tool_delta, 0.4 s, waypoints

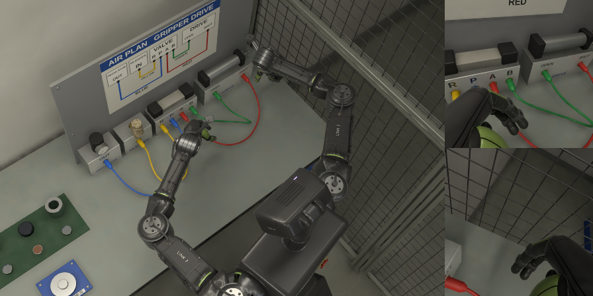R 266 1720 1247, -26 97 4, 83 20 52, 40, tips 15 20 124, 24 75 125, 7 74 125, -10 40 66, -21 39 60. L 67 1709 990, 62 76 22, 53 -20 -83, 30, tips 15 -24 124, 24 -69 126, 6 -70 125, -10 -40 66, -21 -39 59. Base. Camera 1856, 6 88 48, 100 -6 0

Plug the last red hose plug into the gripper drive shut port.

R437500445501499500504t500498500i500502500m500502500l500500499 L500499500500501499501t500500500i499500500r500499499l500500499 B501500501
